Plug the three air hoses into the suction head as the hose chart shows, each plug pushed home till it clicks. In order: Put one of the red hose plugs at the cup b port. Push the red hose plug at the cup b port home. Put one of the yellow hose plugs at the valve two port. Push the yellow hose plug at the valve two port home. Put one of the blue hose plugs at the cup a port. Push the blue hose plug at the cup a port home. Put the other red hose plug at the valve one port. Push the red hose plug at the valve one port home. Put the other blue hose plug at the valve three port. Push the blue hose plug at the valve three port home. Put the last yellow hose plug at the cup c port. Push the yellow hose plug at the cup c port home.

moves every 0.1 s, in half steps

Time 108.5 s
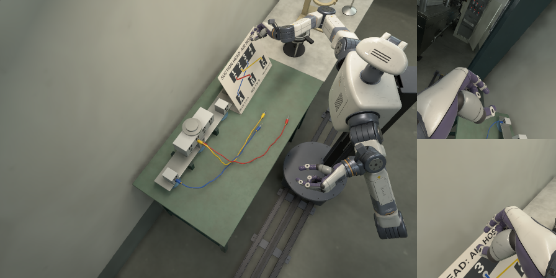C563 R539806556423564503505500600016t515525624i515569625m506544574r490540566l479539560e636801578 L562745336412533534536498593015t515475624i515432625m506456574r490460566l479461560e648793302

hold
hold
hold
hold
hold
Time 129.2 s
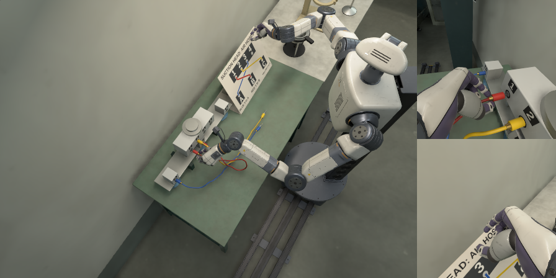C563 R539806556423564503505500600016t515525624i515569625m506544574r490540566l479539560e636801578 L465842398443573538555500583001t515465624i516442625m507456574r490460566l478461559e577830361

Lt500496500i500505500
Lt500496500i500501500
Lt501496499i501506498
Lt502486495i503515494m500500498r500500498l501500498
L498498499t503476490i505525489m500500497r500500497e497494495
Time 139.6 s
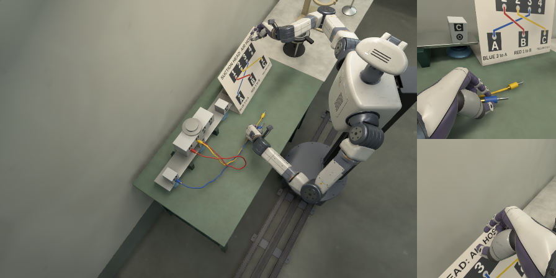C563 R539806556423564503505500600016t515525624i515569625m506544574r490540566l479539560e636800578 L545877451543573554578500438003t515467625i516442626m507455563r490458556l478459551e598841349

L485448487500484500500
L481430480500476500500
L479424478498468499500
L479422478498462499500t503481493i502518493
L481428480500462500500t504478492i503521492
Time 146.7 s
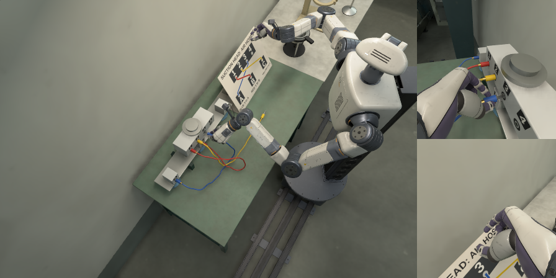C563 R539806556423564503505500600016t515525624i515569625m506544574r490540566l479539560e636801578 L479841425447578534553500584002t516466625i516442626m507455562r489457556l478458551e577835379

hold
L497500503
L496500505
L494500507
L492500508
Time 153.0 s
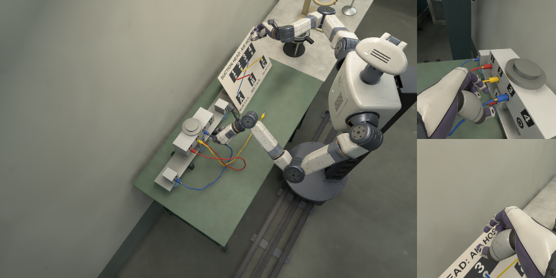C563 R539806556423564503505500600016t515525624i515569625m506544574r490540566l479539560e636801578 L484836423444573539556500583016t515475624i515431625m506457574r490460566l479461559e580836371

L566454494500522500500e519504454
L573462508500532500500e524506451
L571474520500538500500
L568488530498540499500
L562498536500540500500
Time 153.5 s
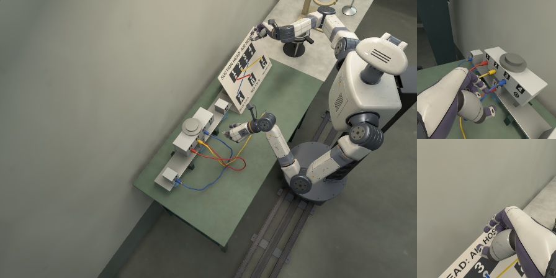C563 R539806556423564503505500600016t515525624i515569625m506544574r490540566l479539560e636801578 L503828426456573552577501564015t515475624i515431625m506457574r490460566l479461559e586838360

L558506539501540498500
L551512539500540500500
L549518539500540500500e519500468
L548524536500540500500e517498468
L543530531501538498500e519500470
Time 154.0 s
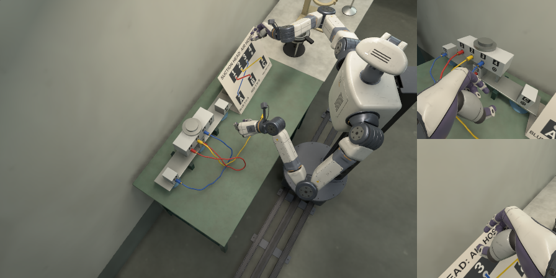C563 R539806556423564503505500600016t515525624i515569625m506544574r490540566l479539560e636801578 L519832437479573564595501531015t515475624i515431625m506457574r490460566l479461559e591839352

L541534532501538498500e520500472
L539538532502538501500e518498474
L537546529502538501500
L536550529500538500500
L534552528500538500500
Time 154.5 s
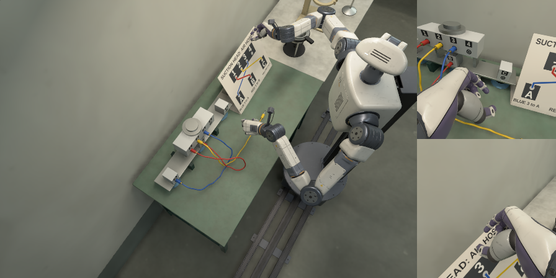C563 R539806556423564503505500600016t515525624i515569625m506544574r490540566l479539560e636801578 L530843446503573568600500495015t515475624i515431625m506457574r490460566l479461559e596838346

L534556528500538500500
L533558530500538500500
L532560534500538500500
L529558535500534500500
L528554535501530498500
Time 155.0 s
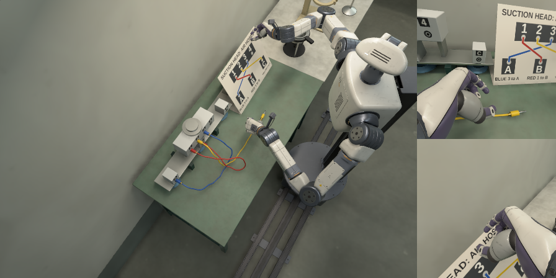C563 R539806556423564503505500600016t515525624i515569625m506544574r490540566l479539560e636801578 L540859454526573563592500461015t515475624i515431625m506457574r490460566l479461559e594837345

L522546531501520498500
L517536528500508500500
L512522518
hold
L500502500500500500500
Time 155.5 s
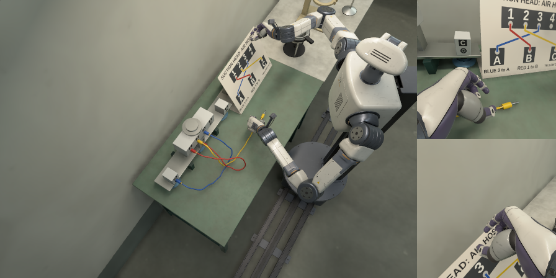C563 R539806556423564503505500600016t515525624i515569625m506544574r490540566l479539560e636801578 L545867460532573560588500453015t515475624i515431625m506457574r490460566l479461559e594839349

hold
hold
L506508510
L513522520
L518534530
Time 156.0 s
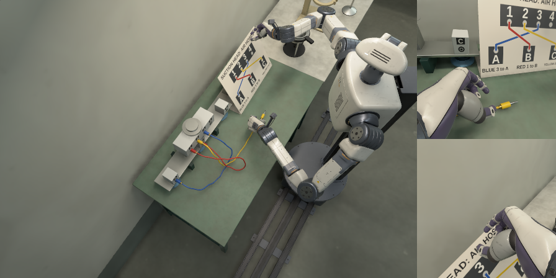C563 R539806556423564503505500600016t515525624i515569625m506544574r490540566l479539560e636801578 L546869462533573560588500452015t515475624i515431625m506457574r490460566l479461559e595840351

L521542535
L521542535
L520542533
L515536527
L512530522
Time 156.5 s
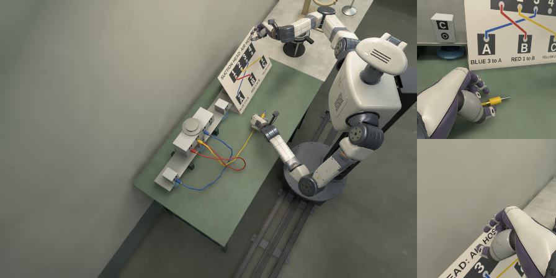C563 R539806556423564503505500600016t515525624i515569625m506544574r490540566l479539560e636801578 L551880471533573560588500452015t515475624i515431625m506457574r490460566l479461559e598846358

L508524515
L506518510
L504510507
hold
hold
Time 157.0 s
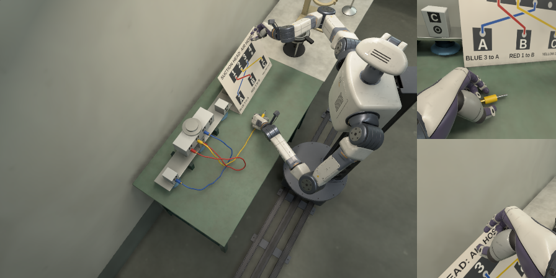C563 R539806556423564503505500600016t515525624i515569625m506544574r490540566l479539560e636801578 L553884474532573560588500452015t516475624i515431625m506457574r490460566l479461559e599848361

L500504500t499497500i500503500
L500506500t499495500i500505500
hold
Lt499495500i500505500
Lt499495500i500505500
Li500506500
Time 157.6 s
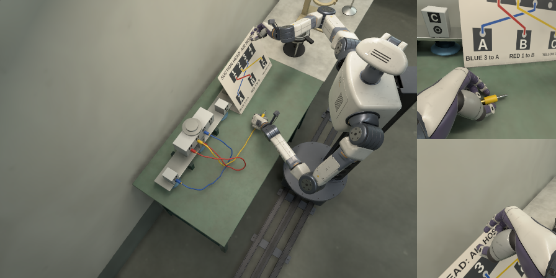C563 R539806556423564503505500600016t515525624i515569625m506544574r490540566l479539560e636801578 L552884474532573560588500452008t516470625i515436626m506457574r490460566l479461559e599848361

Lt498495500i500506500
Lt499494500i501507500
Lt499498499i501504499
L502506499t500487495i502514495m500500499r500500499l500500499
L502498499t501477490i504524489m500500497r500500497l501500497
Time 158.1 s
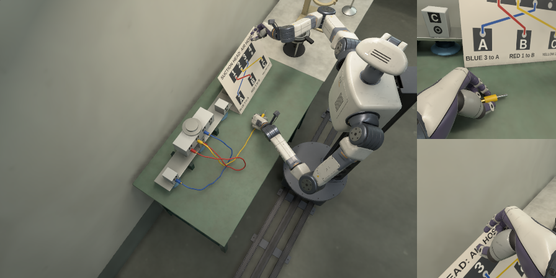C563 R539806556423564503505500600016t515525624i515569625m506544574r490540566l479539560e636801578 L552884474532573560588500452003t517467625i516440626m506457574r490460566l479461559e599848361

L501486498t502468485i505531484
L499470498t502472488i505527487m500500497r500500497
L497462495t501481493i503519492m500500497r500500497l501499497
L497476495t501486496i502514495m500500497
L498492499i502514495m500500497r500500497
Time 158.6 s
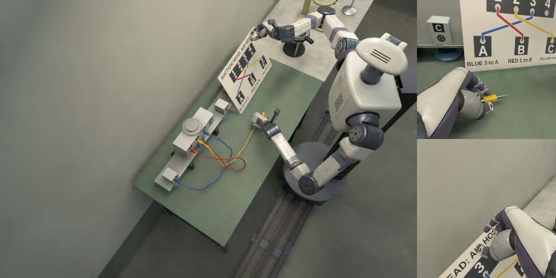C563 R539806556423564503505500600016t515525624i515569625m506544574r490540566l479539560e636801578 L552878473532573560588500453002t516466624i516441626m507456570r490460561l479460555e599847360

Lm500500497r500500497l500500498
Lm500500497l500500498
hold
Lt502485495m500500497r500499498l500499498
L499496498
L492476492501492496500
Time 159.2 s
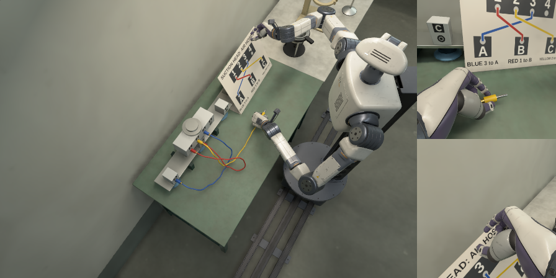C563 R539806556423564503505500600016t515525624i515569625m506544574r490540566l479539560e636801578 L552877473533573560588500452002t516466625i516441626m507456565r491459557l479459552e598847360

L485458487503484490500m500499498r499499499l500499499
L485456487502478486500e504500499
L485458487503472482500
L483460487504470480500r500498499
L483462485503470482500
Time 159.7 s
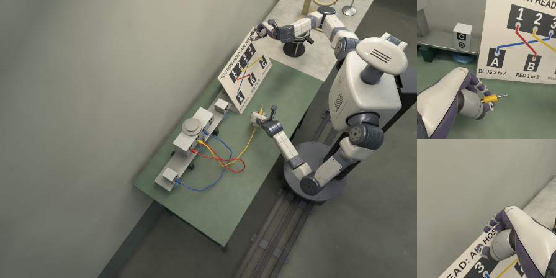C563 R539806556423564503505500600016t515525624i515569625m506544574r490540566l479539560e636801578 L548866470528567569596488473003t516466625i516441626m507455563r490458556l478458551e601848360

L483466485503470482500
L483468485503468482500t502484494i503516494
L482470484505468483500t501485495i502514495
L482472484505470481500t502484494i503516494
L482474484504472480500t501485495i502514495
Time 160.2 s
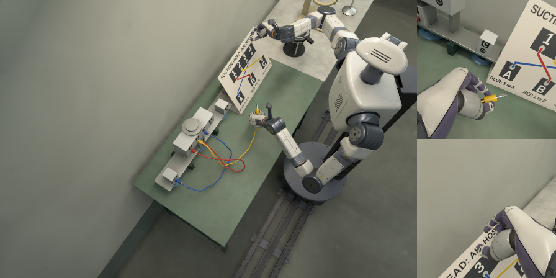C563 R539806556423564503505500600016t515525624i515569625m506544574r490540566l479539560e636801578 L542857466517560578596472500003t516466624i516441626m507455563r490457556l478458551e604851365

L480476484503470482500
L478480483503470482500t502486495
L474482480503470482500
L474486480503470482500e491500518
L472490480503470482500e482494505
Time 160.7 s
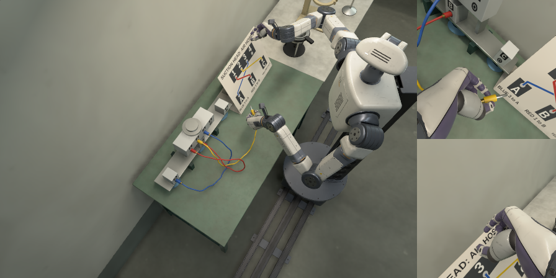C563 R539806556423564503505500600016t515525624i515569625m506544574r490540566l479539560e636801578 L536851461504556583586455526003t516466624i516441626m507455563r490457556l478458551e604852370

L471494479503470482500e475488499
L471498479504470480500e478490504
L468500481504468480500e477490506
L465502486503468482500e470484504
L463506492503470482500e466480503
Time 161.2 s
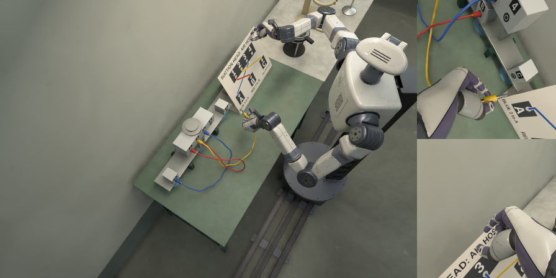C563 R539806556423564503505500600016t515525624i515569625m506544574r490540566l479539560e636801578 L526850456489553584566440546003t516466624i516441626m507455563r490457556l478458551e597849371

L460510495504470480500e463480506
L458514501503470482500e463480512
L457516506502472484500e464478519
L457518513501480488500e472482525
L462518518500488492500e479490529
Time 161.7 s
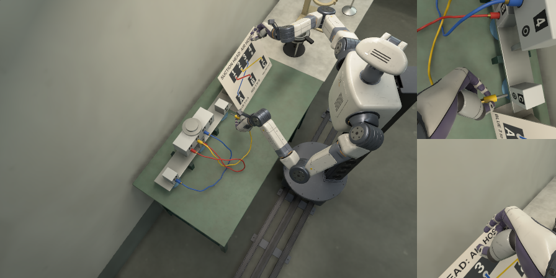C563 R539806556423564503505500600016t515525624i515569625m506544574r490540566l479539560e636800578 L514854456476553581542430558003t516466624i516441626m507455563r490457556l478458551e588843375

L470516517
L480512513
L488506505
hold
hold
